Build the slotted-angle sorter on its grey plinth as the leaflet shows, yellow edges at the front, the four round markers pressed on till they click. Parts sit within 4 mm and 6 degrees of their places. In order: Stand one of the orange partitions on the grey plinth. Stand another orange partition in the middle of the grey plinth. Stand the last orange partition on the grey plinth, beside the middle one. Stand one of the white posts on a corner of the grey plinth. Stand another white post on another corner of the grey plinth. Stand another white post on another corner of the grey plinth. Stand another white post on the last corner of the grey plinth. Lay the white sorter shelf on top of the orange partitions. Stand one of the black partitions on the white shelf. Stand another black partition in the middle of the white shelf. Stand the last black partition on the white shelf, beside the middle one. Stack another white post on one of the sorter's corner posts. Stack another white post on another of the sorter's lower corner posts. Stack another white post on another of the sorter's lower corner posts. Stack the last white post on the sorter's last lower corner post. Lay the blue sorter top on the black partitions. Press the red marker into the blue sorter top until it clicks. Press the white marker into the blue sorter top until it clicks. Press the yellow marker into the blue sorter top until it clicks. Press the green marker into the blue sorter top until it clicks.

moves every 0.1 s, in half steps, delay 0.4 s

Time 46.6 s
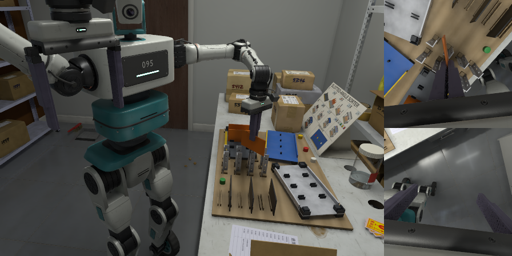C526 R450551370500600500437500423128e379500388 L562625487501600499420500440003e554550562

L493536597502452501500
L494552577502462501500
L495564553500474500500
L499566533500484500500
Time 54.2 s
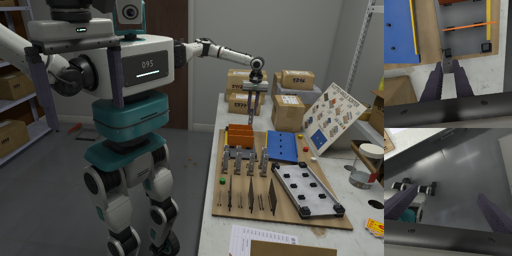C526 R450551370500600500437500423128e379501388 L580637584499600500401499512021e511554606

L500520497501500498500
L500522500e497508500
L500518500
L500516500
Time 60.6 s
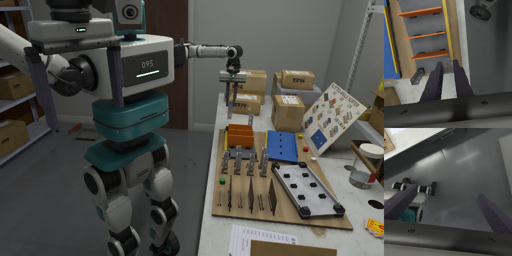C526 R450551370500600500437500423128e379500388 L549621572499600499401500512021e485559612

L502542510
L500522503
hold
hold
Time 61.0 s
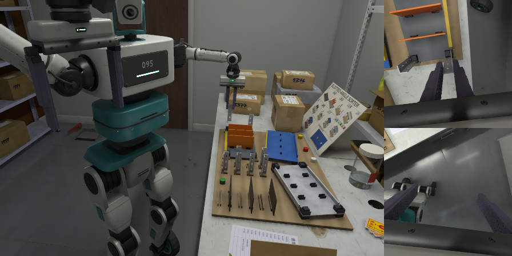C526 R450551370500600500437500423128e379500388 L551632586499600500401499512021e481561611

L500500500
L500502500
L499510502
L497518500
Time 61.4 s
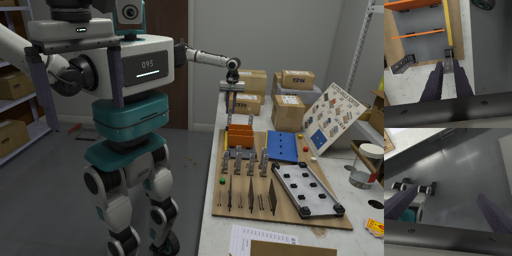C526 R450551370500600500437500423128e379500388 L551638587500600500401500512021e481562611

L498520499
L500516500
L500516500
L500518500500500500515
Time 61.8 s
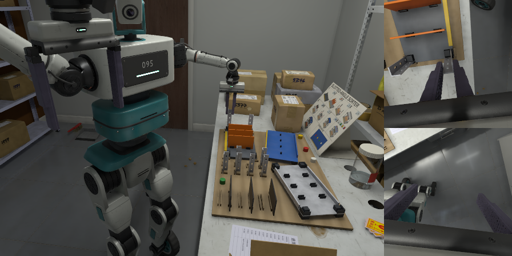C526 R450551370500600500437500423128e379500388 L551639587500600500401500512021e481562611

L500512500
hold
hold
hold
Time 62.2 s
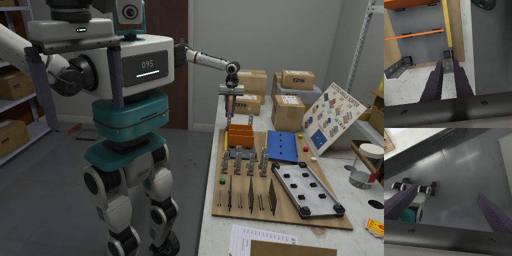C526 R450551370500600500437500423128e379500388 L551644587500600500401500512021e481562611

hold
L500478500e496504499
L500458497
L500450482500500500505
L500454459
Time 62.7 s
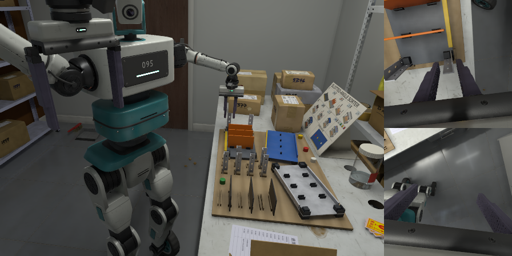C526 R450551370500600500437500423128e379500388 L551645587500600500401500512036e481562611

L504464423e533498501
L505476390499500502497e558502498
L503488373e582502492
L501496369
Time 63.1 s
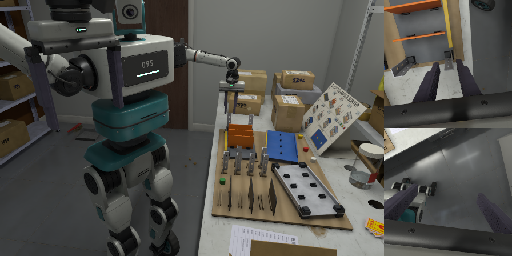C526 R450551370500600500437500423128e379500388 L551637586500600500401500512036e481561611

L504502369
L504508366
L503510370
L503510376
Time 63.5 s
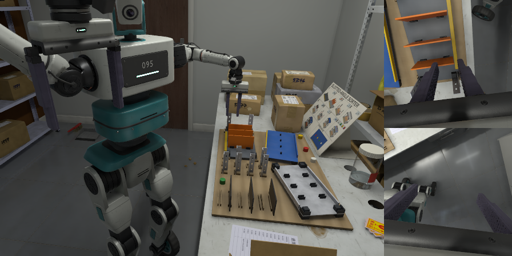C526 R450551370500600500437500423128e379501388 L551631561500600500401500512041e492561611

L502510383
L503512389498500499500
L503514399
L504516410e568478416
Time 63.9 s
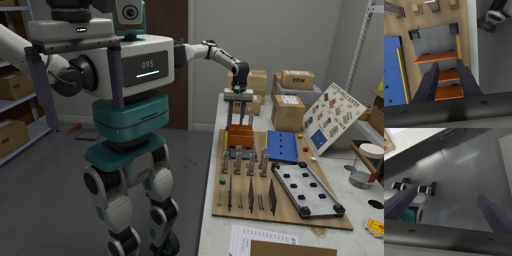C526 R450551370500600500437500423128e379501388 L551633532500600501401500512038e519556602

L503518433e547484436
L503518458e527492457
L500512482
hold
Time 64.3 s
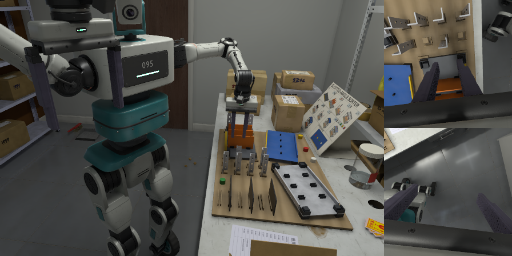C526 R450551370500600500437500423128e379501388 L551636509500600501401500512038e541550584

hold
hold
L503520500
L503538500
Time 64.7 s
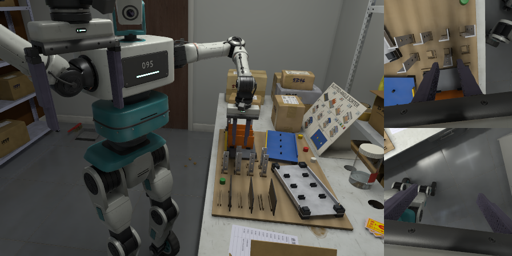C526 R450551370500600500437500423128e379501388 L552639501500600501401500512038e549548573

L500542500
L500536500498500499462
L500522500
hold
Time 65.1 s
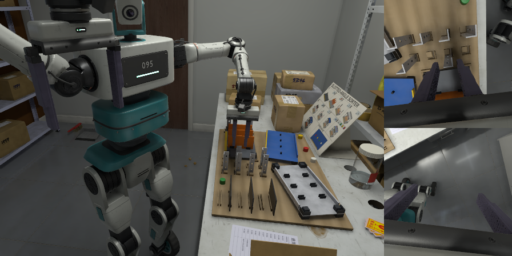C526 R450551370500600500437500423128e379501388 L552642501500600500401500512038e549548572

hold
hold
hold
hold
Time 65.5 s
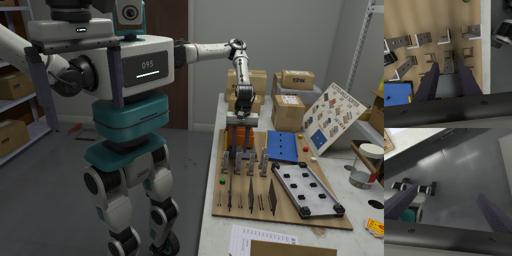C526 R450551370500600500437500423128e379501388 L552648501501600500401501512034e550551571

hold
L499486502
L499474502500496500500
L496470507500484500500
L493472512500468500500
L488474521500448503500
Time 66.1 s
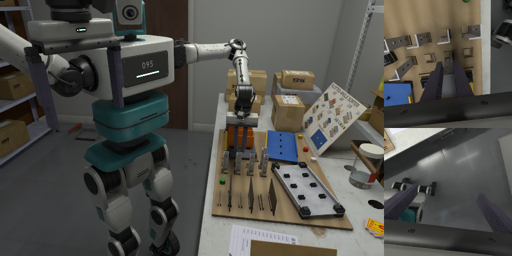C526 R450551370500600500437500423128e379501388 L552648501501600499401501512021e550551571

L483478527500434503500
L483482530500426500500
L482484532500422500500
L482488532502422501500
